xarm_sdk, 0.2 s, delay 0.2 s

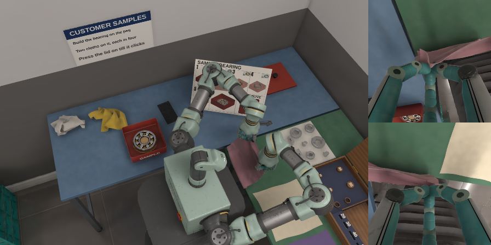R 379 26 194, 0 -1 -100, -36 -93 1, 0, tips 0 -7 144, 5 2 144, -6 2 142. L 378 199 195, -1 0 -100, 24 -97 0, 0, tips 0 11 144, 6 -3 142, -6 -2 143. Base. Camera -200 -418 1560, 20 50 -84, 93 -36 1
right.set_servo_cartesian([378.8, 26.3, 194.4, 179.5, 0.1, -21.2])
right.set_gripper_position(0)
right.move_thumb(0.0, -7.0, 143.8)
right.move_index(4.8, 2.3, 143.6)
right.move_middle(-5.6, 2.4, 141.6)
left.set_servo_cartesian([378.5, 198.8, 194.8, -179.9, 0.3, 13.8])
left.set_gripper_position(0)
left.move_thumb(0.0, 10.6, 144.0)
left.move_index(5.7, -2.8, 142.2)
left.move_middle(-6.4, -2.4, 142.9)
base.move(0.0, 0.0, 0.0)

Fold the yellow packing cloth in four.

right.set_servo_cartesian([407.3, 25.3, 169.5, 179.6, 0.0, -21.2])
right.set_gripper_position(30)
right.move_thumb(0.0, 5.5, 136.4)
right.move_index(-13.7, -7.8, 129.7)
right.move_middle(8.4, -4.3, 132.0)
left.set_servo_cartesian([407.8, 198.5, 169.8, -179.9, 0.2, 13.7])
left.set_gripper_position(13)
left.move_thumb(0.0, -3.4, 136.0)
left.move_index(-10.2, 6.3, 131.1)
left.move_middle(10.3, 6.3, 130.8)
